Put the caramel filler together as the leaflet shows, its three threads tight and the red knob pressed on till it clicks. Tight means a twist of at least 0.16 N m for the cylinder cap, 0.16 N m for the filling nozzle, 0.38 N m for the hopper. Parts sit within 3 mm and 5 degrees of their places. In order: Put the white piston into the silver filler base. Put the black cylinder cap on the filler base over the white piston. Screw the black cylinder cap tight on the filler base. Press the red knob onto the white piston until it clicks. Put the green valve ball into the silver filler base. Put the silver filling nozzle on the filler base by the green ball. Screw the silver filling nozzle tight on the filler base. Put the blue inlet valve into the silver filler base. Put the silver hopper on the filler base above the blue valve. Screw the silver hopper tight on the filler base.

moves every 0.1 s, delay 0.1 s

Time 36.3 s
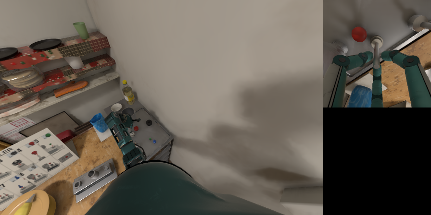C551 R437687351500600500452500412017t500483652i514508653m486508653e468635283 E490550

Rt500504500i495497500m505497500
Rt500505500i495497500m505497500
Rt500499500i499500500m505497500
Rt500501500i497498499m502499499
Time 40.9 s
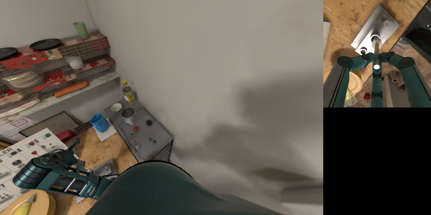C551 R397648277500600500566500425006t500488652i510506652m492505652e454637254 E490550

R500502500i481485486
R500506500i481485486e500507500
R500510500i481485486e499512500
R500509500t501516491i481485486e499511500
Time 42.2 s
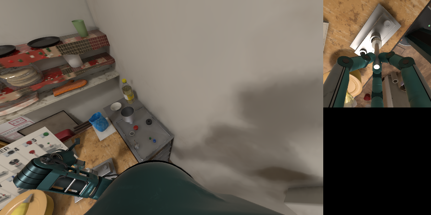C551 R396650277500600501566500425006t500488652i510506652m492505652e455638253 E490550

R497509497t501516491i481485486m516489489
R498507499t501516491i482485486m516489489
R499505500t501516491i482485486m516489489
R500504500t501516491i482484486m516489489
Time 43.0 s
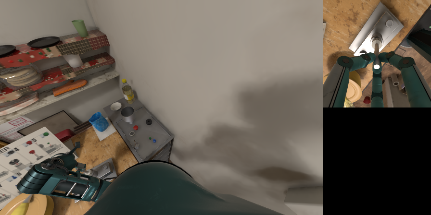C551 R395655276501600502566501425006t500488652i510506652m492505652e456639252 E490550

Rt501516491i482484486m516489489
R500502500t501516491i482484486m516489489
R500510500t501516491i482484486m516490489
R501518499t501516491i482484486m516490490
R501521500t501516491i482484486m516490490
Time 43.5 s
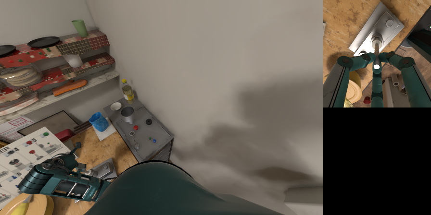C551 R395658276501600502566501425006t500488652i510506652m492505652e459640251 E490550

R501522500t501516491i482484486m516490490
R501521500t501516491i482484486m516490489
R501518499t501511494i488489491m511493493
R500510499t500503499i497497499m503498499
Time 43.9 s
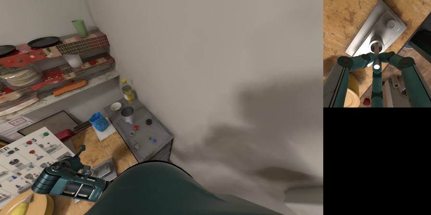C551 R395668276501600502566501425006t500488652i510506652m492505652e463643250 E490550

Rt500499500i501500500m499500500
Rt500499500i501501500m499501500
Rt500498499i501501499m498501499
Rt500498499i502501499m498501499
Rt500493500i507504500m492504500
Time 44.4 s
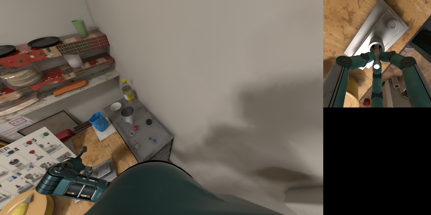C551 R395669276501600502566501425011t500485652i512507652m490506652e463643250 E490550

Rt500491500i508505500m491505500
Rt500494501m492504501
hold
R500496500
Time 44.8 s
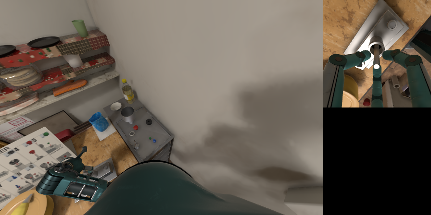C551 R395669276501600502566501425028t500477652i519511652m481511652e463643250 E490550

R500487500
R500480500
R501480500
R501484501
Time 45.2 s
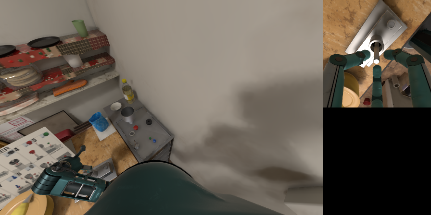C551 R395663276501600502566501425030t500477653i520512652m480511652e461641251 E490550

R501492501
hold
hold
R505493507500502500500
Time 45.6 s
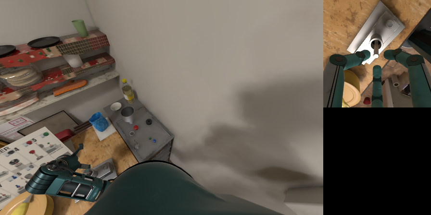C551 R396660276501600502566501425030t500477653i520512652m480511652e459641251 E490550

R511487516501504500500
R518493529501507500500
R524504539501509500500t500498500i502501500m497501500
R528510543502510500500t500492500i507504500m493504500
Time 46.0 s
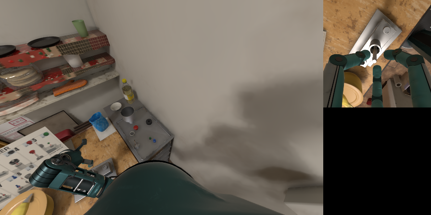C551 R403658288501600503558502419031t500476653i521512652m480512652e462641255 E490550

R531511542502510499500t500487500i511507500m488507500
R532512541502510499500t500484500i515508500m485509500
R533512540503510499500t500486500i513507500m487507500
R533513539503511499500
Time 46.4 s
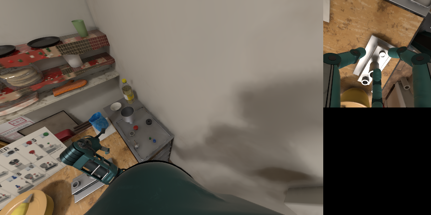C551 R417663306503600506545504411064t500459653i535520652m465520653e470644259 E490550

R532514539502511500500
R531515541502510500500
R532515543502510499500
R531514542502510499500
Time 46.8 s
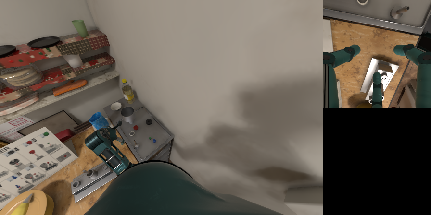C551 R429669322504600507532506405072t500455653i538522652m462522652e476645263 E490550

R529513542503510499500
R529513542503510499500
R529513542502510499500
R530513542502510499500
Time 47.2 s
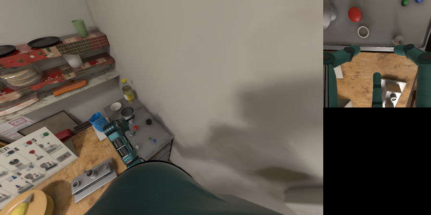C551 R443675340507599509517507402072t500455653i538522652m462522652e479644270 E490550

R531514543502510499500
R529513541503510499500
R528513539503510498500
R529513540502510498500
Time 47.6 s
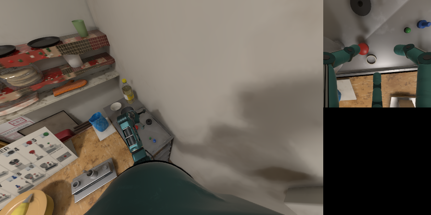C551 R456681358510599510502509400072t500455653i538522652m462522652e480640279 E490550

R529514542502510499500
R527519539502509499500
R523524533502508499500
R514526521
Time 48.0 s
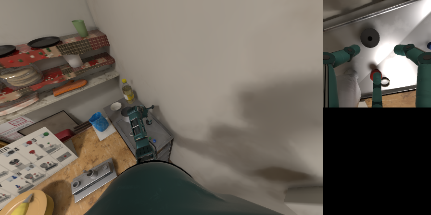C551 R469689375513599509488511401072t500455653i538522652m462522652e481633291 E490550

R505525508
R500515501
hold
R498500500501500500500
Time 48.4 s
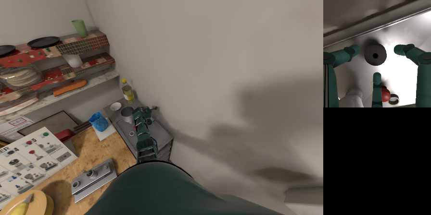C551 R472697379513599510486512402072t500455653i538522652m462522652e481632294 E490550

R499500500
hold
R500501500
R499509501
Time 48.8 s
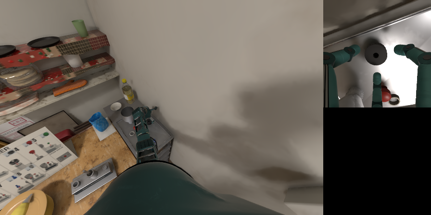C551 R472697379513599510485512402072t500455653i538522652m462522652e481632294 E490550

R498517502
R498520502
R499517501
R499510500
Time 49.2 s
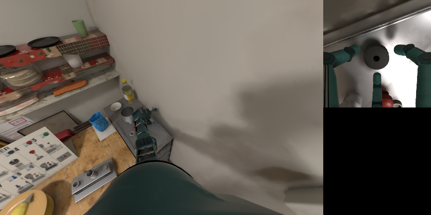C551 R471704380514599510485512402072t500455653i538522652m462522652e480629297 E490550

R500503500
hold
Rt500504500i498499500m501499501
R500502500t500509500i493496500m507496501
